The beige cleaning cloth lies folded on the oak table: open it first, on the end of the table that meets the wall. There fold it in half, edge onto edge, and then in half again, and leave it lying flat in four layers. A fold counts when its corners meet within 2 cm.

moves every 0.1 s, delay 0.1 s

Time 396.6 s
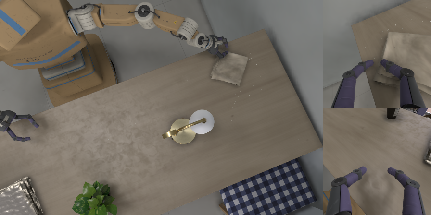C580 R352778267562570464449500414050t500467646i500533646e257740288 L582794374575565508499514401016t500517646i500484647e482751395

hold
hold
hold
hold
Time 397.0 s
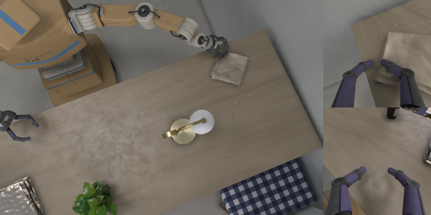C580 R352778267562570464449500414050t500467646i500533646e257740288 L582794374575565508499514401016t500517646i500484647e482751395

hold
hold
hold
hold
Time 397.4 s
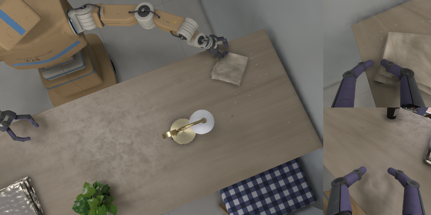C580 R352778267562570464449500414050t500467646i500533646e257740288 L582794374575565508499514401016t500517646i500484647e482751395

hold
hold
hold
hold
